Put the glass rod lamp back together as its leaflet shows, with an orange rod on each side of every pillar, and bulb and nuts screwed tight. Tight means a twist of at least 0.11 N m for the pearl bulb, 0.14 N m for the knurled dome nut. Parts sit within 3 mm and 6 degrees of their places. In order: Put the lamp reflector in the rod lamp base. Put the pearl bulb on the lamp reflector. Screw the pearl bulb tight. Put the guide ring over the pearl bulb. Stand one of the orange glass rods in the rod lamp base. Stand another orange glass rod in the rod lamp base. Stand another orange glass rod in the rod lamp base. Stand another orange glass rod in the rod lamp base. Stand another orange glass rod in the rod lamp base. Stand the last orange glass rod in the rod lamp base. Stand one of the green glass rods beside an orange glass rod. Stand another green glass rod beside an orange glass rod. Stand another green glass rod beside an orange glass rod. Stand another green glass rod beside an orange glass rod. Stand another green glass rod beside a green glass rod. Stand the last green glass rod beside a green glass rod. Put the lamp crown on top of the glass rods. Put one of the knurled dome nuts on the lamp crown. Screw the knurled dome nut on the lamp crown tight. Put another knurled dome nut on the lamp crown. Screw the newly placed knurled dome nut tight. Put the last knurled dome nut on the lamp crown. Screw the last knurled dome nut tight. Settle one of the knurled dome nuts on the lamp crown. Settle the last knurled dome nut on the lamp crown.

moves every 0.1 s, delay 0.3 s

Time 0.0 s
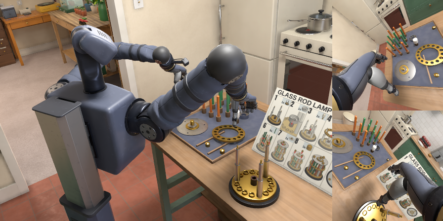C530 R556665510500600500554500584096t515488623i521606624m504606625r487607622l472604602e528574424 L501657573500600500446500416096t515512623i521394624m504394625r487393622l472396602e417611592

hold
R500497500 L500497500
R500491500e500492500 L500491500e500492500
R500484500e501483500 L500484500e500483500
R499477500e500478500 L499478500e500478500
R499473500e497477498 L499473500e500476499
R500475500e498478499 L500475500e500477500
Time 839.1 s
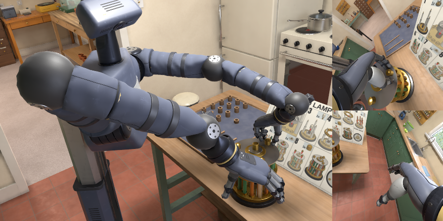C530 R534640384500600500600500496096t515488623i521606624m504606625r487607622l472604602e446548364 L574674480500600500561500421029t515475624i524431625m506431625r490459566l479462559e532611509

L499500500
hold
hold
Lt500498500i500503500m501504500
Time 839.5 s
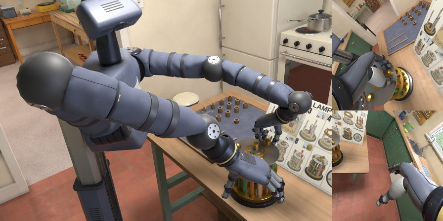C530 R534640384500600500600500496096t515488623i521606624m504606625r487607622l472604602e445549365 L574674480500600500567500426029t515475624i524431625m506431625r490459566l479462559e532611508

Lt500497500i500504500m501505500
hold
Lt500497500i500504500m500505500
Li500504500m500505500
Lt500497500i500504500m500505500
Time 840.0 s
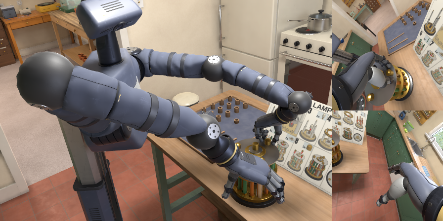C530 R534640384500600500600500496096t515488623i521606624m504606625r487607622l472604602e445549365 L574674480500600500567500426024t515473624i524434625m507435625r490459566l479462559e532611509

Lt500502500i500504500m500505500
Li500504500m500500499
Li500504500m500500499
Li500501500m500502499
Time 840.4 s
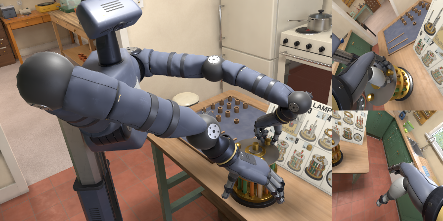C530 R534640384500600500600500496096t515488623i521606624m504606625r487607622l472604602e445549365 L574674480500600500567500426017t515472624i524439625m507439626r490459566l479462559e532611509

Lt501493499i499502499m499505499l500499500
Lt501487497i499505498m499508498r500500497l500499498
Lt502483495i499507497m499510496l501500497
Lt501485496i499507497l501500497
L500500500500502500500t501485496i499507498r500500497l501499497
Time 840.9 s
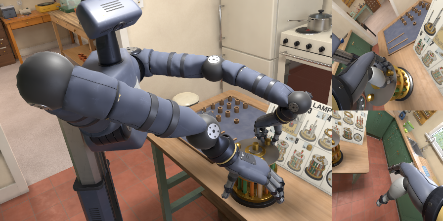C530 R534640384500600500600500496096t515488623i521606624m504606625r487607622l472604602e445549365 L574674480500600500567500426016t515472624i524441625m506440625r490459566l479461559e532611509

L500499500500505500500m500509496l500500498
L499499500500509500500r500500497l500500498
L499500500500512500500r500500497l500500498
L500500500500514500500e503500509
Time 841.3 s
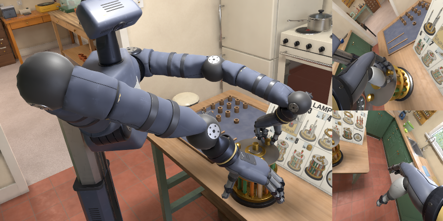C530 R534640384500600500600500496096t515488623i521606624m504606625r487607622l472604602e445549365 L574674480500600500566500424013t515470624i524442625m506441625r490459562l479460555e532611509

Re501499499 L500499500500517500500e503503510
L500499500500518500500r500499498l500499498e503504512
L501500500500519500500
L501499500500519500500
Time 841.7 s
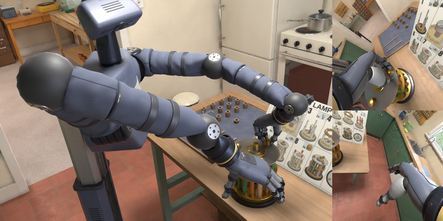C530 R534641384500600500600500496096t515488623i521606624m504606625r487607622l472604602e444550365 L574674480500600500550500413013t516470624i524442625m506442625r490460559l479460553e533611512

L500500500500519500500t499485495r500499499l500499499
L500500500500519500500e503501513
L501500500499519500500
L501499500499518500500r499499499
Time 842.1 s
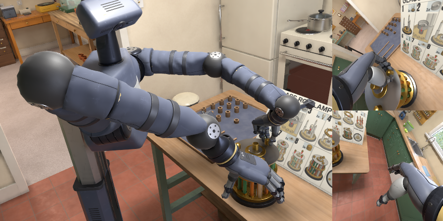C530 R534640384500600500600500496096t515488623i521606624m504606625r487607622l472604602e445549365 L574674480500600500524500403013t516470624i524442625m507441625r490459557l479459551e534609517

L501499500500518500500e503500513
Re500500500 L501499500500519500500
L501499500500519500500e502496514
L500499500500519499500e502488511
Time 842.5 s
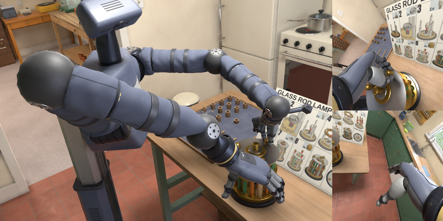C530 R534640384500600500600500496096t515488623i521606624m504606625r487607622l472604602e445550365 L574674480500600500495500400013t515470624i524442625m506441625r490458556l478459551e535609522

L500499500499519499500
L500499500500519500500
L500499500500518500500
L500499500500518500500
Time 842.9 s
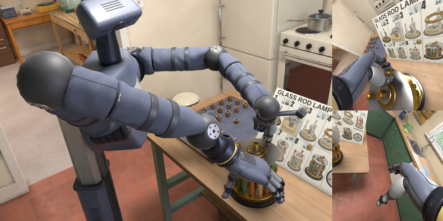C530 R534640384500600500600500496096t515488623i521606624m504606625r487607622l472604602e446548365 L574674480500600500467500406013t515470624i524442625m506441625r490457556l478458551e536605527

L500499500500519500500
L500499500500519500500
L500500500499519500500
L500500501499519500500
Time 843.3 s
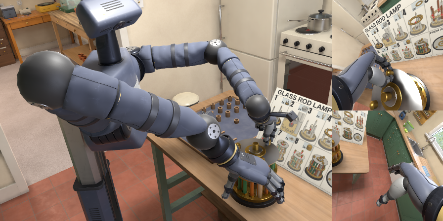C530 R534640384500600500600500496096t515488623i521606624m504606625r487607622l472604602e446548365 L574674480500600500442501419013t515470624i524442625m506441625r490457556l478458551e537602533

L500499501500518501500e500498517
L500500501500518501500
L500500500500519500500
L500500501500519500500
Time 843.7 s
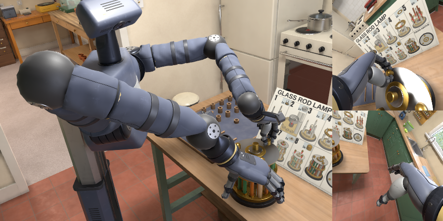C530 R534640384500600500600500496096t515488623i521606624m504606625r487607622l472604602e446548365 L574674480500600500421500439013t515470624i524442625m507441625r490457556l478458551e536600539

L500499501500519500500
L499499501500519500500
L499499501499518500500
L500499501499518500500
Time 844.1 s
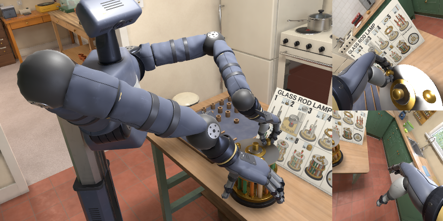C530 R534640384500600500600500496096t515488623i521606624m504606625r487607622l472604602e446548365 L575674480500600500407500464013t516470624i524442625m507442625r490457556l478458551e536599546

L499499501500519500500
L499499501500519500500
L500499501500519501500
L499499501500519501500t498486495
